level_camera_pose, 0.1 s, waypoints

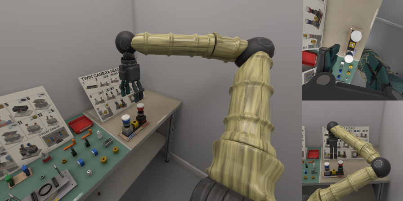R -94 270 504, 1 100 0, 79 -1 -61, 79. Base. Head -41 31. Camera 492, 0 51 86, 100 0 0
R477568376501600500579499439079 B500500500 E500500

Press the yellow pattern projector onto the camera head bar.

done
